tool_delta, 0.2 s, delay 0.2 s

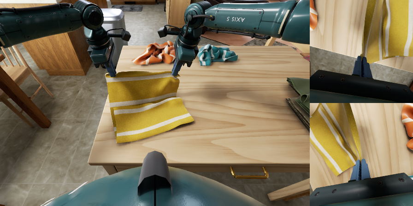R 78 345 475, -21 97 10, 0 -10 99, 4. L -161 345 467, 8 99 11, 0 11 -99, 3. Base. Head 0 48. Camera 1280, 0 74 67, 100 0 0

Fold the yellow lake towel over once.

R511486430490500498496 L510508432509499501497 B500500500 E500500
